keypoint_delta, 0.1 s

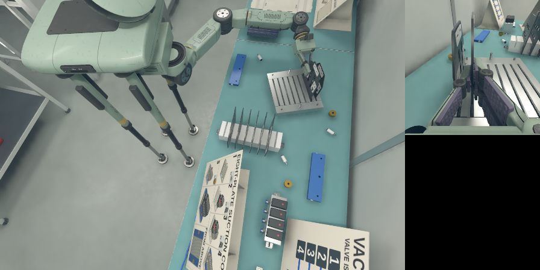R 378 845 648, 8 26 -96, -100 0 -9, 2. Base. Camera 947, -12 91 39, 99 13 0

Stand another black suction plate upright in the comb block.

R501506499495500499504500500 B500500500
